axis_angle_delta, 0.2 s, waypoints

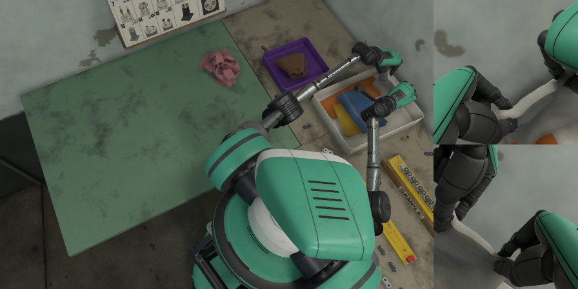R 759 92 954, 66 -5 -75, 75 -4 66, 0, tips 15 39 125, 17 54 126, 6 45 63, -10 43 56, -22 42 51. L 778 182 953, 24 -17 -96, -91 30 -28, 0, tips 15 -38 125, 18 -53 126, 6 -45 63, -10 -43 56, -22 -42 51. Base. Camera -193 -30 2042, 23 31 -92, 80 -60 0

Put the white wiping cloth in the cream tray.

right position: -0.8 0.1 -0.4; rotation: -0.03 0.99 -0.15 0.6; thumb: 0.1 1.3 -0.5; index: 0.1 -1.4 -0.5; middle: 0.0 0.0 0.0; ring: 0.1 0.0 0.0; little: 0.1 -0.1 0.1
left position: -0.7 0.2 -0.4; rotation: 0.14 0.81 0.57 0.9; thumb: 0.2 -1.4 -0.4; index: 0.1 1.4 -0.5; middle: 0.0 0.0 0.0; ring: 0.0 0.0 0.0; little: 0.0 0.0 0.0
base: 0.0 0.0 0.0
